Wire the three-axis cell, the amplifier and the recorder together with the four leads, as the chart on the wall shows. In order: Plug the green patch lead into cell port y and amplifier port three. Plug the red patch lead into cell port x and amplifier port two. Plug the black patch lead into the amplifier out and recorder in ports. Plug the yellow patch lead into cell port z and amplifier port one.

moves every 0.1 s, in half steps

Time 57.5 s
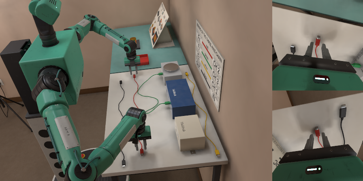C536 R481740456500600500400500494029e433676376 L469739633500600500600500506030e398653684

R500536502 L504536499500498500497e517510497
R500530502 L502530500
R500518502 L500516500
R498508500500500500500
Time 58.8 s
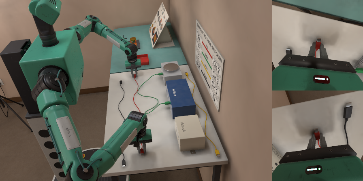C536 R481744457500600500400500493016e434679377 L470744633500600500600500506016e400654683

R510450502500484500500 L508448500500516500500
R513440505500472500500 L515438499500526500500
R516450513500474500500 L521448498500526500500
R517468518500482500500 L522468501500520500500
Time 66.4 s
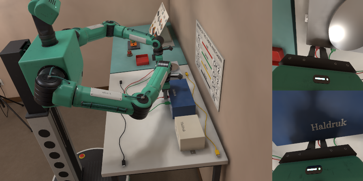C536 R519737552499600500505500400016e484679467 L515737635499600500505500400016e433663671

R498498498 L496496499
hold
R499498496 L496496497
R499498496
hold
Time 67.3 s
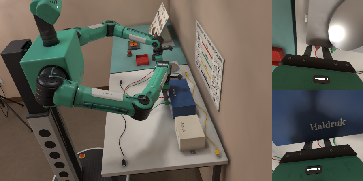C536 R519737552500600500504500400036e485679465 L515737635500600500505500400036e431663671

hold
R496492497 L496494497
R495484495 L495486497
R489464485500502500504 L486470497500494500504
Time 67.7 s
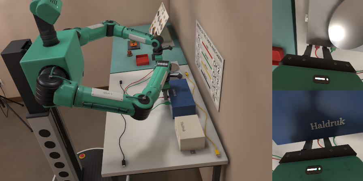C536 R519736552500600500505500400036e485678465 L515736635500600500505500400036e431662672

R479450471500506500500 L477458495500488500500
R465460444500516500500e498502440 L459462490500478500500
R454484417500524500500e489520416 L444476484500470500500
R449498404500532500500 L436490483502466500500
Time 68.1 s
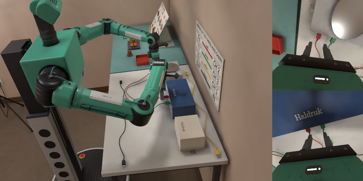C536 R512729541500600500494500400040e484679452 L507729633500600500520500402040e425659675

R447502403500536500500 L438496483502464500500
R448500405500538502500 L442500484500462500503
R450498406500538502503 L444502484498462500500
R451500410500538502500 L448500485500464500500
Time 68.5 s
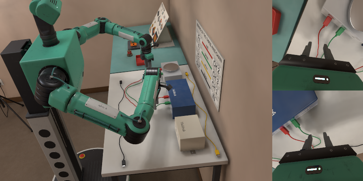C536 R502729521500600500467500406043e478682431 L495729630501600500546500411043e417658679

R453502413500538502497 L450498486500464500497
R455504413500540502500e453516421 L450498486500464502500
R454502417500540500500 L449498487500464502500
R454502419500538500500 L451498488500464500500
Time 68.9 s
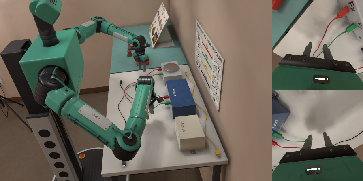C536 R492729503500600501441501419040e469685413 L484729627500600500568500427040e410656681

R455502421500538502500 L451498488500464500500
R455504419500538502500 L450498486500464500500
R456504417498538500500 L449500487500464500500
R456502415498538500500 L449500487500464500500
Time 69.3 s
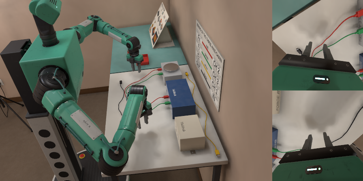C536 R483730486500600500421500439040e456684397 L474729625500600500586500448040e404654683

R458502416500538500500 L448500487500464500500
R456500415500538500500 L448500487500464500500
R452500415500536502500 L446500487498464500500
R447498409500536502500 L444500486500464500500
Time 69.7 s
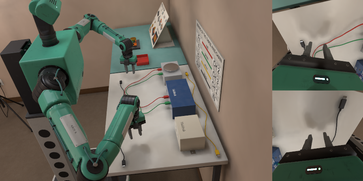C536 R473730467500600500407500464040e440678380 L463730622500600500596500473040e397651684

R446500405500536500500 L442502486500464500500
R447504401500534500500 L440506485500464500500
R447510403500530500500 L437512487500466502500
R457522424500520500500 L448524487500474502500
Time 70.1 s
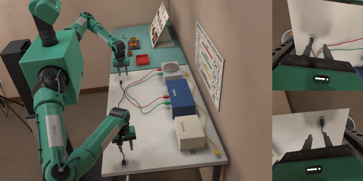C536 R462731447500600500401500488040e418662366 L450731619500600500600500500040e391648685

R470534449 L461534490500484500500
R487530475500502502500 L480530496
R495518493 L494516501500498500500
L498506500
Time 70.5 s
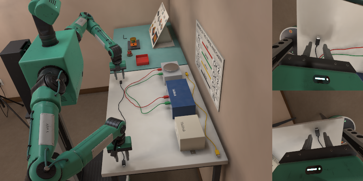C536 R458737440500600500400500492040e411657363 L445737618500600500600500507040e390648685

hold
hold
hold
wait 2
R498500502 L500500502
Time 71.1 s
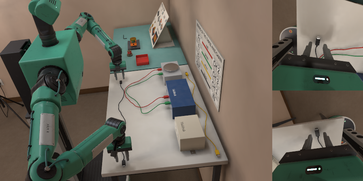C536 R458737440499600500400499492040e411657363 L445737618500600500600500507040e390648685

L499500504
R500500502
hold
hold
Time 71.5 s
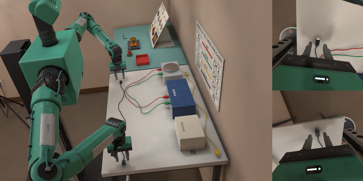C536 R458738440499600500400499492040e412658364 L445738618500600500600500507040e390648685

hold
R498504502500500498496 L498504500500500500496
R500512502500500498490 L498512498500500500490
R501526504 L497526495
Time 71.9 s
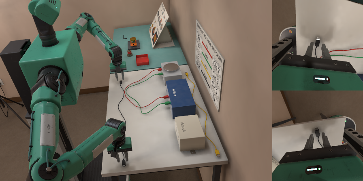C536 R458740441500600500400500492030e412659364 L445739618500600500600500507030e390649685

R503536505500500500497 L497536493500500500497
R502530502 L497532495
R500518500 L498518498
L498506500
